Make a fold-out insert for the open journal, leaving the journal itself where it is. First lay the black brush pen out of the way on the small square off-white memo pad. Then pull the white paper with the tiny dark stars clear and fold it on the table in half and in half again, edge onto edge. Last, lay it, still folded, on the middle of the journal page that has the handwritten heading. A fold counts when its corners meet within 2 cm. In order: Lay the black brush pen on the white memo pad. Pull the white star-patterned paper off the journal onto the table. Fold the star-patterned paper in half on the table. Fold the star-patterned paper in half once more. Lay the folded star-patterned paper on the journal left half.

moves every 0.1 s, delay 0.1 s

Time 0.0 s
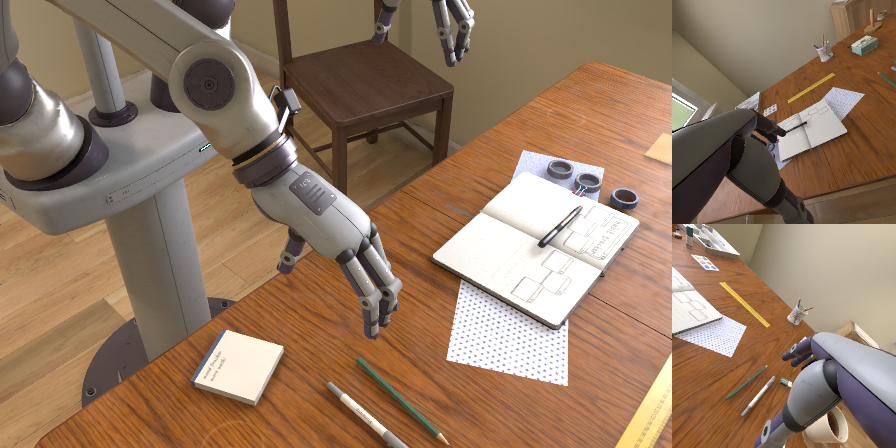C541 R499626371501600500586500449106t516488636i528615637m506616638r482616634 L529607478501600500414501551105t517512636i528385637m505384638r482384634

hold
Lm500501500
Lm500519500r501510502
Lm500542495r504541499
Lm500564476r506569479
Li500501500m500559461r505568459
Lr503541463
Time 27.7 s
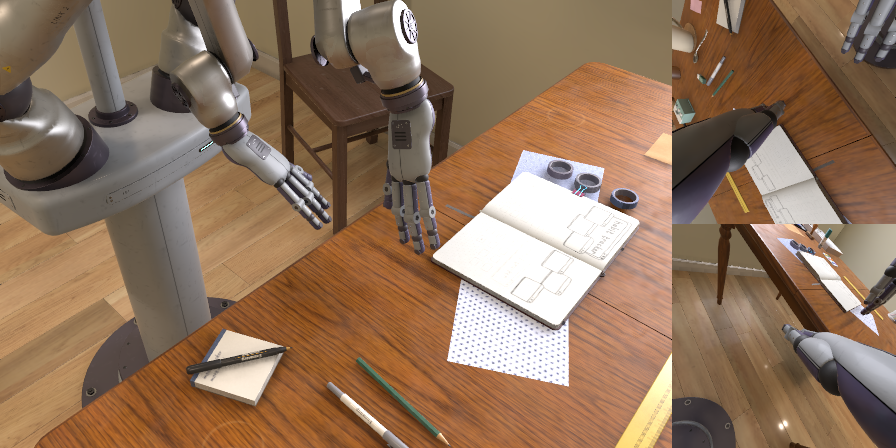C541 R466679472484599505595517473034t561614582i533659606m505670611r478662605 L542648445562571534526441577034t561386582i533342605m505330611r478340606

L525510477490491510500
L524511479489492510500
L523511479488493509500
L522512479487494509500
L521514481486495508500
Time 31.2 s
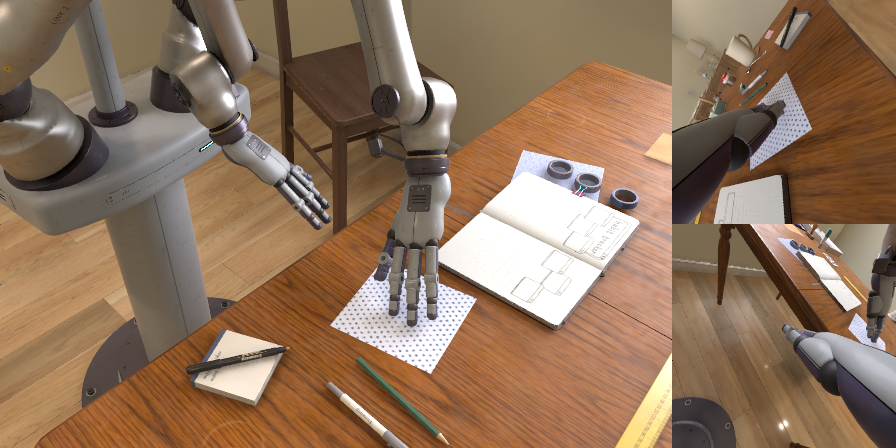C541 R466679472484599505595517474034t561614582i533659606m505670611r478662605 L532675429530595499534490594034t561386582i534341604m505330610r478340606

L485504529503508500500i500503504
L489504531503507500500i499505506
L493504534503505500500
L495504536502504500500
L499504538502504499500i499506507
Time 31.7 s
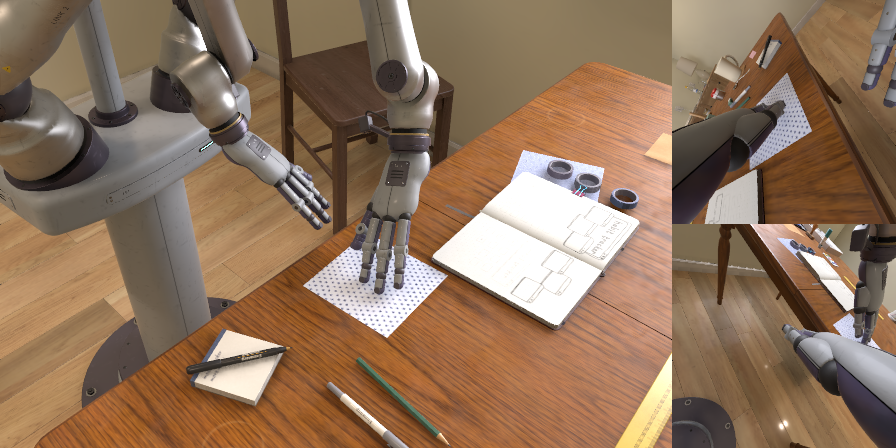C541 R466679472484599505595517474034t561614582i533659606m505670611r478662605 L527674442529596497543490590034t561386582i534341604m506330610r478340606

L502504537503503499500
L503504536503503499500
L503504536503503499500
L502504532503503499500m500501501
L502504525
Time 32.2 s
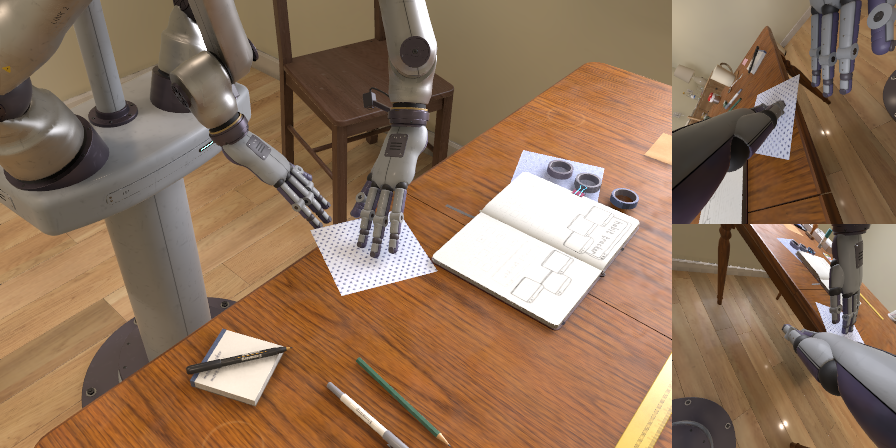C541 R466679472484599505595517474034t561614582i533659606m506670611r478662605 L528675461529596495548490587034t561386582i534341605m505329610r478340606

L501504515i499506507
Lm500501501
hold
hold
Li499506508
L499503502503501499500
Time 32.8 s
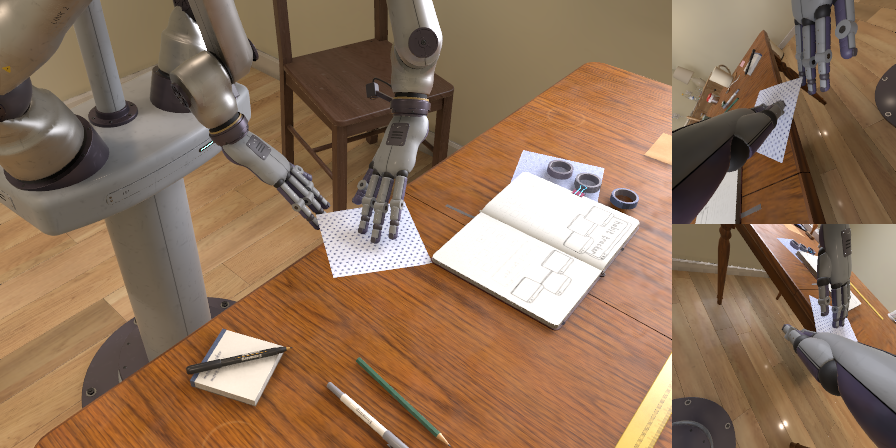C541 R466679472484599505595517473034t561614582i533659606m505670611r478662605 L528675467528596495549490587034t561386582i534341605m505330610r478340606

L500503502505501500500
L500503502505501500500i499508509
Li499508509
Li499508509
hold
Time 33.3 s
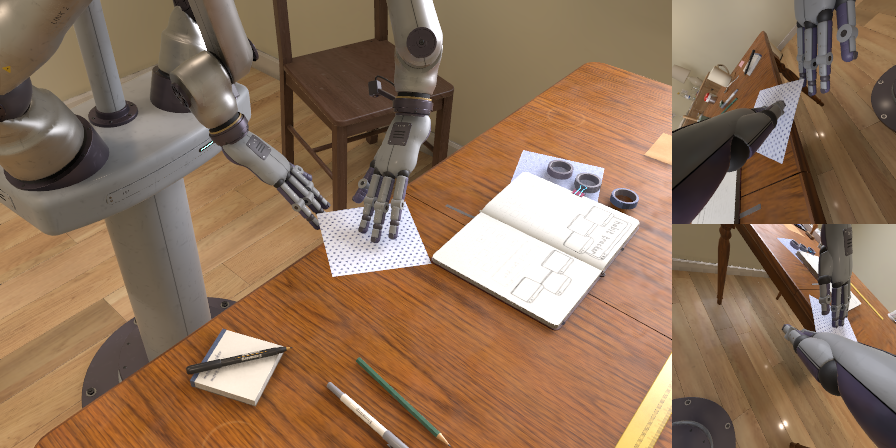C541 R466679472484599505595517473034t561614582i533659606m505670611r478662605 L528674467526596497549489586033t561386582i533342607m505330611r478340606

hold
L503505500503504498500i499508508
L506505499503509498500
L510505497503513498500i499507507
L513504494503517498500i499504504m500499500
L514504492503519498500
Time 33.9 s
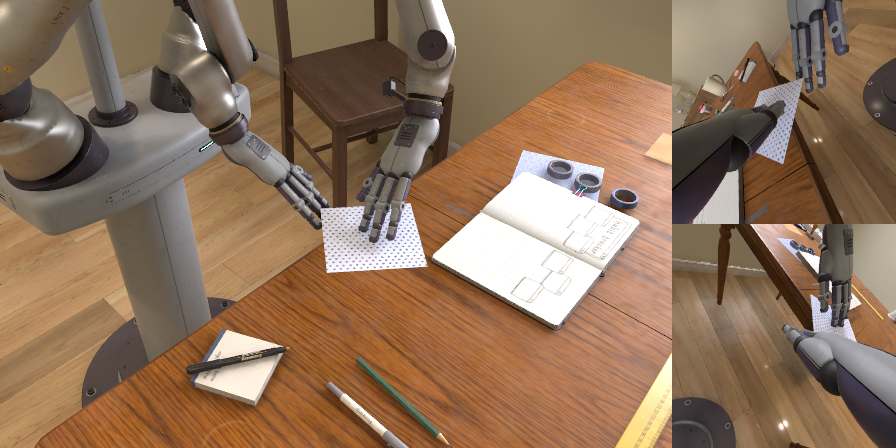C541 R466679472484599505595517473034t561614582i533659606m505670611r478662605 L531674465525596493561489578033t561386582i533342606m505330611r478340606

L514504491503519498500i499504504
L512503490502519498500
L511503489502519498500
L511503488502520497500
L510503487502520497500
